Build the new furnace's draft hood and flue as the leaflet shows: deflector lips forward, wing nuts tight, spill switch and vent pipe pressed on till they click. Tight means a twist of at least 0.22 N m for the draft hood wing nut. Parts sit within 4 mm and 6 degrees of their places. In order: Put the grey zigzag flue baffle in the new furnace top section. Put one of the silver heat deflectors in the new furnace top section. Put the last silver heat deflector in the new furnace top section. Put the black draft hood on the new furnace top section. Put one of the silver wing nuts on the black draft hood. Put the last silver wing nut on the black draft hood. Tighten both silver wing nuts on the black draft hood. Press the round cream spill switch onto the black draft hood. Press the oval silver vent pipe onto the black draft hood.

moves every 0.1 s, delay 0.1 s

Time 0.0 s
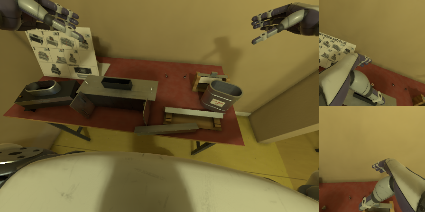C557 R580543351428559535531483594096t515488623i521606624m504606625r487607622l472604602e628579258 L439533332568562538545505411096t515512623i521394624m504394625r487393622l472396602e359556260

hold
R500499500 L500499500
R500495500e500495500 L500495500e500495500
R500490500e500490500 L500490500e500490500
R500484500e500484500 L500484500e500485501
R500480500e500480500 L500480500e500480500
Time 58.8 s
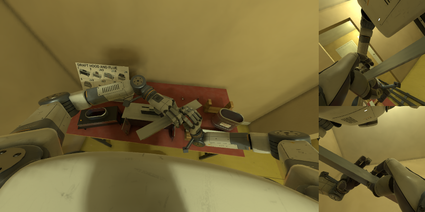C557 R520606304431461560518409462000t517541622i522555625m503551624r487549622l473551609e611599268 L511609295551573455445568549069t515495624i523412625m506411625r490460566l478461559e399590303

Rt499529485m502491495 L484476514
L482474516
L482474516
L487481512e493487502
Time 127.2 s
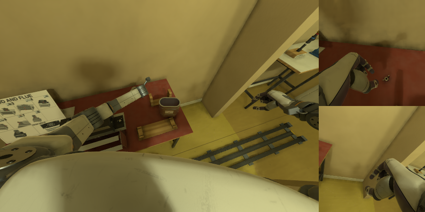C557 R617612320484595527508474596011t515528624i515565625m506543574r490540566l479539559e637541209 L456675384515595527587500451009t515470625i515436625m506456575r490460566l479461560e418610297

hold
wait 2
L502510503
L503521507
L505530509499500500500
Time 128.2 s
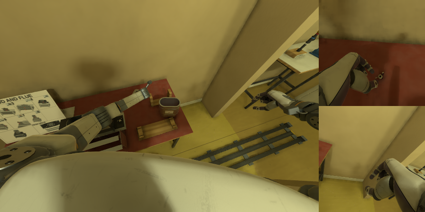C557 R617612320484595527508474596011t515528624i515565625m506543574r490540566l479539559e637541209 L458687388515595526587500451009t515470625i515436625m506456575r490460566l479461560e428611299

L500504500
hold
hold
Lt500493500i501505500
hold
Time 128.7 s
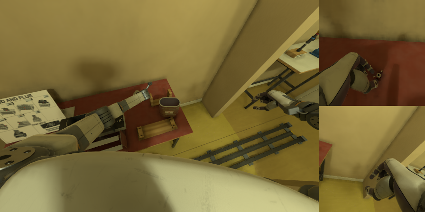C557 R617612320484595527508474596011t515528624i515565625m506543574r490540566l479539559e637541209 L458690389515595526587500451009t515470625i515436625m506456575r490460566l479461560e431611299

Li501505500
Lt500494500i500505500
Lt500495500i500505500
Lt500495500i500505500
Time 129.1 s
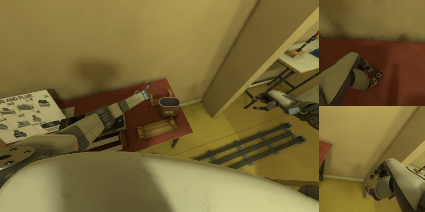C557 R617612320484595527508474596011t515528624i515565625m506543574r490540566l479539559e637541209 L458690389515595526587500451000t515463625i516442626m506456575r490460566l479461560e431611299

Lt500496500i501505500
Lt500496499i501503499
Lt500491497i501508497m500500498r500500498l500500498
Lt501486494i502512494m500500497r500500497
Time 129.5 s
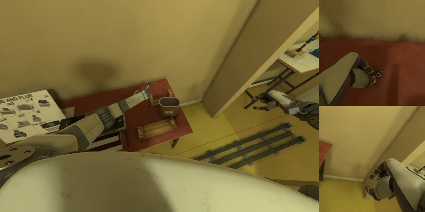C557 R617612320484595527508474596011t515528624i515565625m506543574r490540566l479539559e637541209 L458690389515595526587500451000t515460625i517445626m506456575r490460566l479461560e430611299

Li502513494m500500497l501500497
Lt502486495i502514495m500500497r500500497l501500497
Lm500500497r500500497
Lm500500497r500500497l500500498
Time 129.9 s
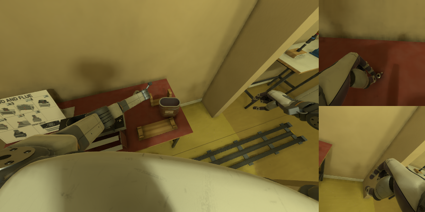C557 R617612320484595527508474596011t515528624i515565625m506543574r490540566l479539559e637541209 L458690389515595526587500451000t515458624i516445625m506456571r490460563l479461557e431611299

Lm500500497r500500497l500500498
L500499500
L499494499m500500497r500499497l500499498
L498488498
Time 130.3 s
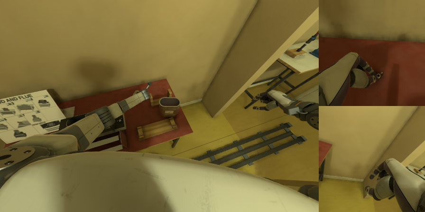C557 R617612320484595527508474596011t515528624i515565625m506543574r490540566l479539559e637541209 L458690389515595526587500451000t515458624i516446626m506456568r490460560l479461554e431611299

L497483496m500500497l500499498
L497481494
L496481494m500499498r500499499l500499498
L497482494
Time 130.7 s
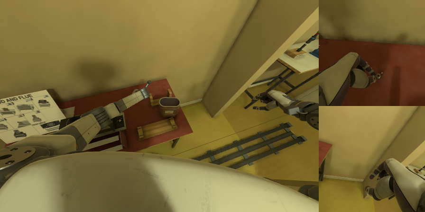C557 R617612320484595527508474596011t515528624i515565625m506543574r490540566l479539559e637541209 L457684387515595527587500451000t515458624i516446626m506456565r490459558l478459552e425611298

L498489496
Lm500500499r499499499
hold
hold
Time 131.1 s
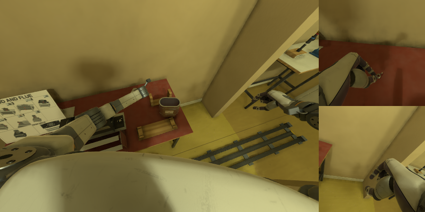C557 R617612320484595527508474596011t515528624i515565625m506543574r490540566l479539559e637541209 L456679386515595526587500451000t515458624i516446626m506455563r490458556l478459551e421611297

L498487492500506500500
L495474483500513500500e460492490
L491464475500520500500e445485485
L491461472500524500500e443480483
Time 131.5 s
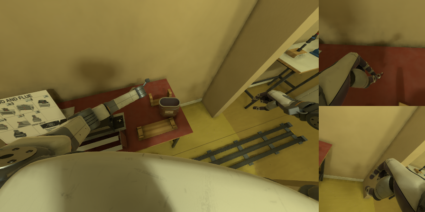C557 R617612320484595527508474596011t515528624i515565625m506543574r490540566l479539559e636541209 L455673382518595525581500442000t515458624i516446626m506455563r490458556l478458551e414610295

L491461472500527499500e444476482
L492463474500527499500e448472483
L493465476499527500500
L493465477499528500500t503487495r500499500
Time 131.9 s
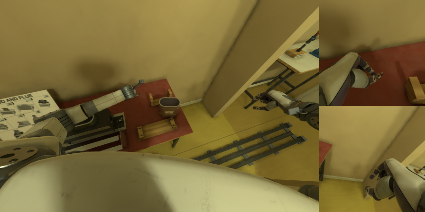C557 R617612320484595527508474596011t515528624i515565625m506543574r490540566l479539559e637541209 L452658371525595518557500418000t515458624i516446626m506455563r490458556l478458551e394601289

L493466477499528500500
L493467478500527499500
L494466478500527499500
L493466478500527499500
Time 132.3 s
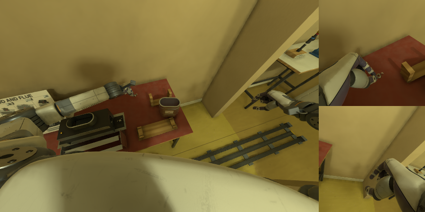C557 R617612320484595527508474596011t515528624i515565625m506543574r490540566l479539559e637541209 L450645362530595508525500403000t515458624i516446626m506455563r490457556l478458551e379589283

L493465477500527500500
L493464476499527500500
L493461475499527500500
L493461475499525499500
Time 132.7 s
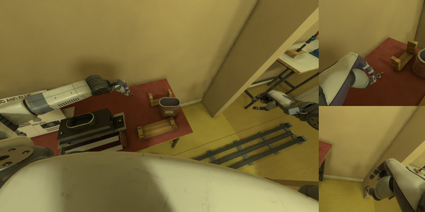C557 R617612320484595527508474596011t515528624i515565625m506543574r490540566l479539559e637541209 L447632353530595497489500401000t515458624i516446626m506455563r490457556l478458551e369574276

L494464476500521499500
L495470480500516499500
L497481488
L498492496499504500500
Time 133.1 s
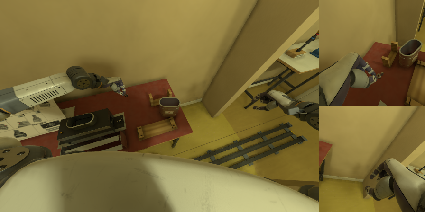C557 R617612321484595527508474596011t515528624i515565625m506543574r490540566l479539559e637541209 L445619344528595489464500407000t515458624i516446626m506455563r490457556l478458551e363563270

hold
hold
L500500500500500499500
L500500500
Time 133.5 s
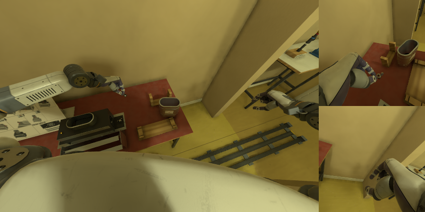C557 R617612320484595527508474596011t515528624i515565625m506543574r490540566l479539559e637541209 L445618343528595488462499407000t515458624i516446626m506455563r490457556l478458551e363562268

hold
hold
B498503504
B494511515
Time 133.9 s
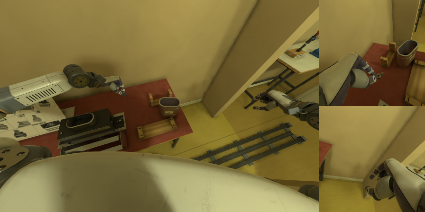C557 R617612320484595527508474596011t515528624i515565625m506543574r490540566l479539559e637541209 L445618343529595488462500407000t515458624i516446626m506455563r490457556l478458551e363562269

L499500499 B489523531
B485536547
B481546559
B479554568
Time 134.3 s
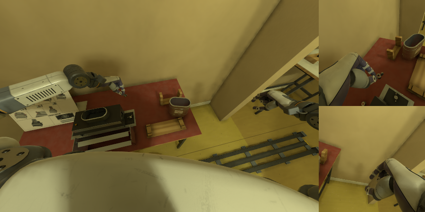C557 R617613320483595527508474596011t515528624i515565625m506543574r490540566l479539559e636541209 L444618343528595488462500407000t515458624i516446626m506455563r490457556l478458551e361562268

B482558571
B485558571
B488554567
B493548559
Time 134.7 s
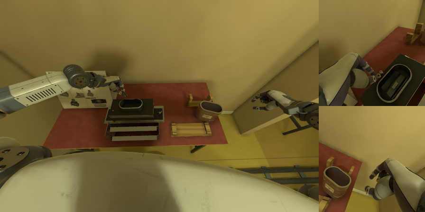C557 R617612320484595526508475596011t515528624i515565625m506543574r490540566l479539559e640541206 L445618343529595488462500407000t515458624i516446626m506455563r490457556l478458551e368562272

B497537545
B498524530
Lt504487496 B499511514
hold
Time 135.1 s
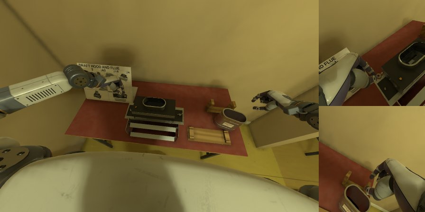C558 R618612320485595526508475596011t515528624i515565625m506543574r490540566l479539559e639541208 L445618343530595488462500407000t515458624i516446626m506455563r490457556l478458551e365562269

hold
L503500500500500501500
L498501501
hold
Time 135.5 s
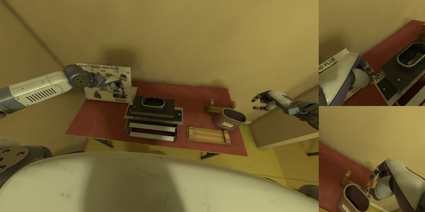C557 R617612321484595527508474596011t515528624i515565625m506543574r490540566l479539559e636541209 L444618343528595488462500407000t516459625i516446626m506455563r490457556l478458551e361562268

hold
hold
L502499500
hold
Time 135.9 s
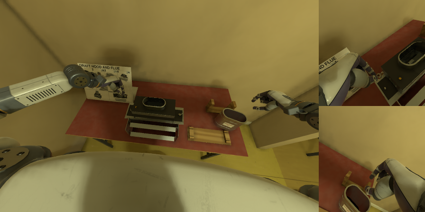C557 R617612320484595527508474596011t515528624i515565625m506543574r490540566l479539559e637541209 L445618343529595488462500407000t516459625i516446626m506455563r490457556l478458551e363562269

hold
R486506502 L498515500
R472513503501500499500 L498532500
R458520505501499499500 L498548499
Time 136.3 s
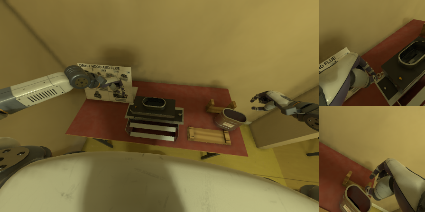C557 R614614321484595527508474596011t515528624i515565625m506543574r490540566l479539559e637542210 L444621343528595488462500407000t516459625i516446626m506455563r490457556l478458551e363562269

R453522507502499498500 L498554500500499500500
R448524508502499498500 L497554500
R446524508503499498500 L497550500
R446523507503499498500 L498540500
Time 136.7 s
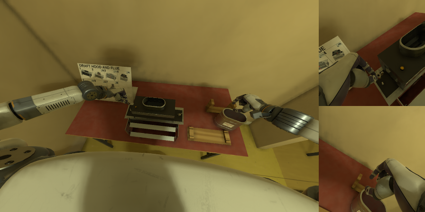C557 R596622323486595529506472596011t515528624i515565625m506543574r490540566l479539559e639550218 L443641343529595488463499407000t516459625i516446626m506455563r490457556l478458551e364569270

R446524506503499498500 L499532499t502486495
R446524507504499498500 L499518499
R446525507503499498500 L500507500
R445525507503499498500e486540547
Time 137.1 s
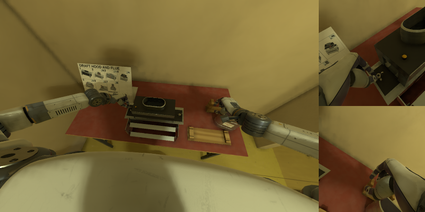C557 R575631326488594533504467594011t515528624i515565625m506543574r490540566l479539559e638562233 L443652343529595488463500407000t516459625i516446626m506455563r490457556l478458551e366575271

R447524506503499498500
R450523506503499498500
R454521506502499498500
R461518505
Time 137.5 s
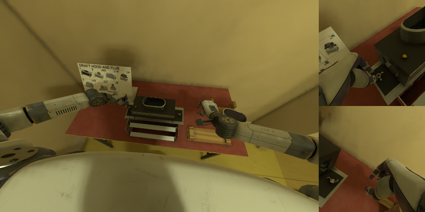C557 R553641329490593536502464593011t515528624i515565625m506543574r490540566l479539559e629581253 L443652343529595488463500407000t516459625i516446626m506455563r490457556l478458551e367575271

R469514504501500499500e480523523
R481509502
hold
hold
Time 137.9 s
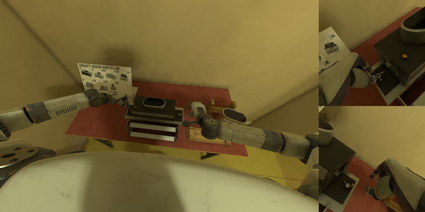C557 R544645330491592537501463593011t515528624i515565625m506543574r490540566l479539559e624588259 L443652343529595488463500407000t516459625i516446626m506455563r490457556l478458551e367575271

hold
hold
L500505500
L500509500501500500500
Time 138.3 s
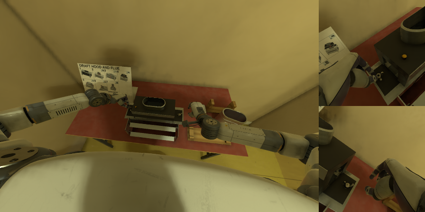C557 R544645330491592537501463593011t515528624i515565625m506543574r490540566l479539559e623588259 L443652343529595488463500407000t516459625i516446626m506455563r490457556l478458551e366575271

L501510500
L501507500
L500505500
L500505500
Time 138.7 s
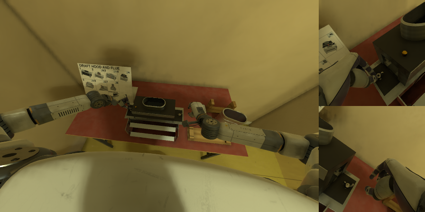C557 R544645330491592537501463593011t515528624i515565625m506543574r490540566l479539559e623588259 L443655343529595489463501407000t516459625i516446626m506455563r490457556l478458551e367576271

L500505500
L500505500
L500504500
L500504500
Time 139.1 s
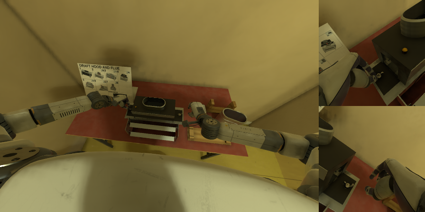C557 R544645330491592537501463593011t515528624i515565625m506543574r490540566l479539559e624588259 L443657343529595489463501407000t516459625i516446626m506455563r490457556l478458551e368577272

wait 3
Lt501493498i501507498
Lt500499500i500501500
Lt500502500i500498500
Lt500504500i499496500
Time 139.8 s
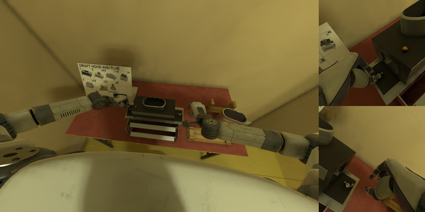C557 R544645330491592537501463593011t515528624i515565625m506543574r490540566l479539559e624588259 L443658343529595489463501407000t515460625i516445626m506455563r490457556l478458551e368578272

Lt501511499i499490499m500500502r500501502l500501501
Lt501514498i499488499m500503504r500502504l501503503
Lt500509499i499492499m500501507r500501503l501502505
Lt499503500m500500504r500501506
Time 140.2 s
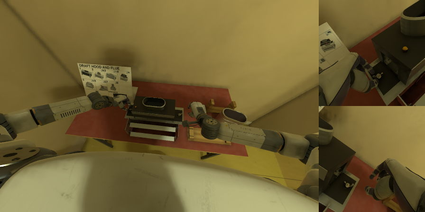C557 R544645330491592537501463593011t515528624i515565625m506543574r490540566l479539559e623588259 L443658343529595489463501407012t516473624i515434625m506457567r490459559l479461554e368578272

Li500500501m500500503
Lm500500502r500501505l500499503
Lr500500502
Lm500500502r500500502l500500502
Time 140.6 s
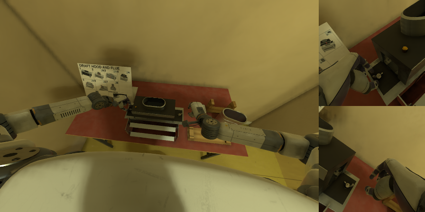C557 R544645330491592537501463593011t515528624i515565625m506543574r490540566l479539559e623588259 L443658343529595489463501407012t515472624i515433626m506457570r490460565l478460557e368578272

Lm500500502
Lm500500502l500500501e501507495
Lm500500502l501500501e501513490
Le502517488
Lm500499502e503518488
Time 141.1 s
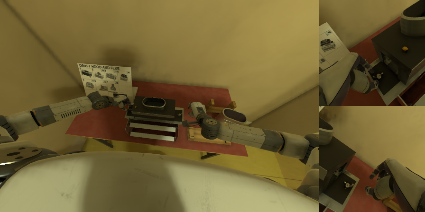C557 R544646330491592537501463593011t515528624i515565625m506543574r490540566l479539559e623588259 L443658343529595489463501407012t515472624i515434626m506457572r490460566l478460559e368580270

Le504519487
L501500500e506521486
Le507522486
Le509524485
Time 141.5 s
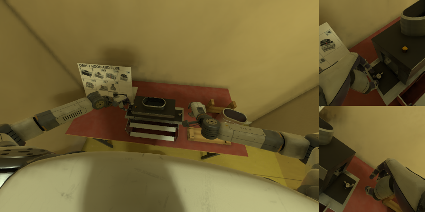C557 R544645330491592537501463593011t515528624i515565625m506543574r490540566l479539559e624588259 L443658343529595489463500407012t515472624i515434626m507456574r490460566l479460559e370587265

Le511526484
Le513527484
Le516528484
L500498501e517528485
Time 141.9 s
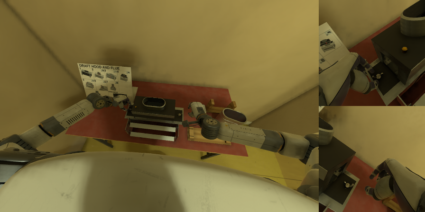C557 R544645330491592537501463593011t515528624i515565625m506543574r490540566l479539559e624588259 L443658343529595489463501407012t515472624i515434626m507456574r490460566l479460559e374597259

L499490500e513519489
L498481501e503505495
L496471502500500500500
L494469502501501500500
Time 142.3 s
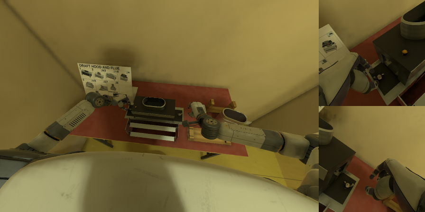C557 R544645330491592537501463593011t515528624i515565625m506543574r490540566l479539559e623588259 L443655343529595489463501407012t515472624i515434626m507456574r490460566l479460559e378604255

L492478501507504501500
L491490500512508501500
L491498498515511501500
L491499499516512500500
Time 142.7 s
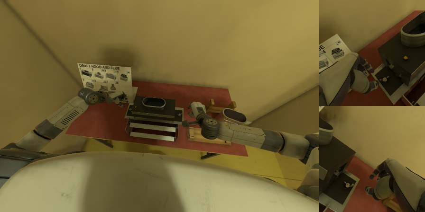C557 R544646330491592537501463593011t515528624i515565625m506543574r490540566l479539559e623588259 L440646344527596497457510410012t515472624i515434626m507456574r490460566l479460559e373598252

L492500498517513499500
L492500499516513498500
L491500499516512498500
L491500500514511497500
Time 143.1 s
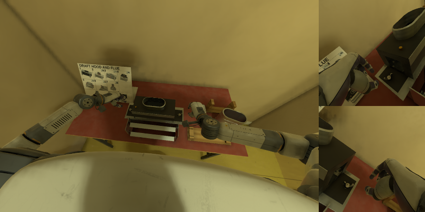C557 R544646330491592537501463593011t515528624i515565625m506543574r490540566l479539559e623588259 L437646343529595512444527421012t515472624i515434626m507456574r490460566l479460559e370594249

L494500500509507498500
L497500500504503499500
L500500500
hold
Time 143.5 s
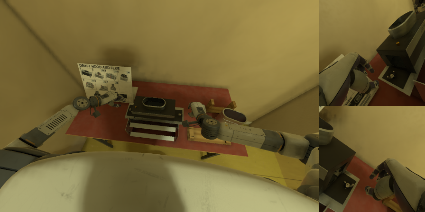C557 R544646330491592537501463593011t515528624i515565625m506543574r490540566l479539559e624588259 L434646344532592521438538432012t515472624i515434626m507456574r490460566l479460559e370595246

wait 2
Lt501499500
Lt518492499i499489501m499500508r500500502
Lt540475491i499461496m498488533r500499520l500502507
Lt549457475i507436482m496443550r496469550l496492531
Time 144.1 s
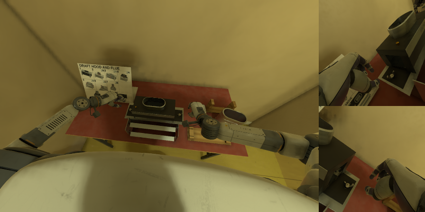C557 R544646330491592537501463593011t515528624i515565625m506543574r490540566l479539559e623588259 L435646344532592521438538431011t525468625i515428627m506457579r490460567l479461559e370595246

Lt533445461i508440474m497400525r493417543l487456544
Lt504446457i509464478m500403493r492399510l479422522
Lt488463471i507486488r497426483l482430499
Lt497487486i504496497l491461485
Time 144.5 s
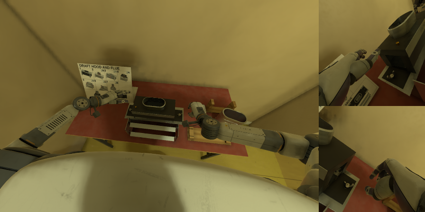C557 R544646330491592537501463593011t515528624i515565625m506543574r490540566l479539559e623588259 L435646344532592521438538432033t567407581i523363603m503355611r482372612l462404603e370595246

Lt498502501i499509509m500507505r500496496l500491493
Lt498516511i491540525m499553523r501523514l502505504
Lt485529515i491573526m500595503r504574514l509543513
Lt474540508i494574514m502592467r507596479l516573491
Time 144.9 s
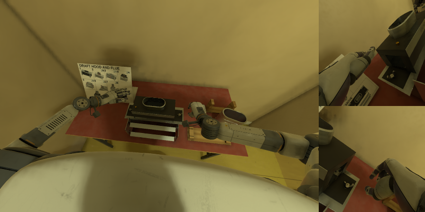C557 R544646330491592537501463593011t515528624i515565625m506543574r490540566l479539559e623588259 L435646344532592521438538431011t558407583i520383619m503380623r483372611l460387594e370595246

Lt466542495i500554500m503555450r506573451l516567465
Lt475530492r504530452l516533457
Lt487514495i501509498l507506475
Lt495502497m500501496l501500492
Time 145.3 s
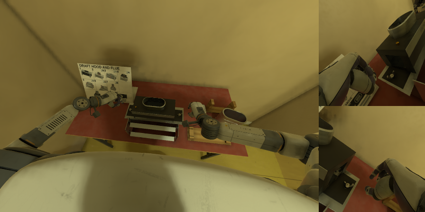C557 R544646330491592537501463593011t515528624i515565625m506543574r490540566l479539559e623588259 L435646344532592521438538431000t523453582i517450625m506456576r490460567l478462562e370595246

Ri500501500 Lt498503498i500502499l500500497
Rt517507500i499514501m500500505r500500502 Lt498502499
Rt540525491i499539497m498514535r499502521l500499506 Lt499502499l500500499
Rt549544475i507564482m497560551r496532550l496509531 Lt499501500i500502500
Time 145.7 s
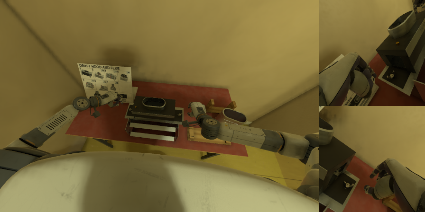C557 R544646330491592537501463593012t533535624i514581626m506543585r490539571l479538561e623588259 L435646344532592521438538431000t521455580i517452624m506456574r490460566l478462559e370595246

Rt533556460i508559475m495604524r492584543l486545544 Lt500501500i500502499
Rt504554457i510537478m500592496r493601509l480576525 Li500502500
Rt488536471i507514488m502550480r497569487l482571498 Li500500501
Rt497512487i504503497m503511491r500525485l491536487 Li500501500
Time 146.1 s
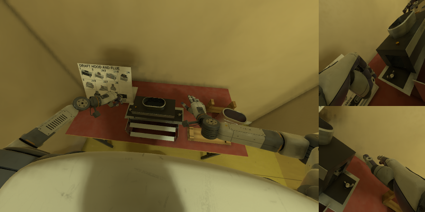C557 R544646330491592537501463593032t567594580i524639602m503643612r483628611l462595604e623588259 L435646344532592521438538431000t521456580i517454624m506456574r490460566l478461559e370595246

Rt498499502i498487511m501491506r500501499l500509493 Li500499500
Rt498483512i491461523m499452518r501476513l502492505
Rt485471515i491430523m500410498r504425509l509459512
Rt473459507i495431511m502413465r507407472l516429490 Li500498501
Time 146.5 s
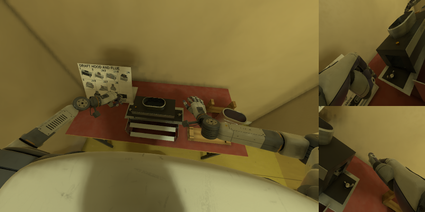C557 R544646330491592537501463593008t558593584i519613621m504617624r483624613l460610596e623588259 L435646344532592521438538431000t521456580i518454624m506456574r490460566l478461559e370595246

Rt467458494i500450499m503446450r506432451l515437466 Li500498501
Rt476472493i501476496r503474458l517468458
Rt486484495
Rt496495498i500496499m500499496r500499493l501499491
